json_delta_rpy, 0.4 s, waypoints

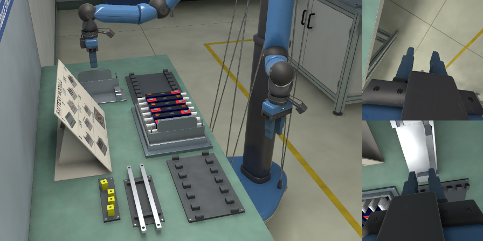R 650 -294 158, 0 0 -100, -31 -95 0, 24. L 333 495 120, 0 0 -100, -100 -1 0, 33. Base. Camera 1234 1299 895, -46 -71 -53, -84 55 0

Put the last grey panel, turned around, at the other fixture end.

{"right": {"position": {"x": 1.3, "y": 2.9, "z": 0.0}, "rotation": {"roll": -0.2, "pitch": 0.1, "yaw": 0.0}}, "left": {"position": {"x": 1.1, "y": 2.7, "z": -1.9}, "rotation": {"roll": -0.2, "pitch": 0.1, "yaw": 0.0}}, "base": {"forward": -5.8, "left": -21.6, "turn_left": -0.2}}
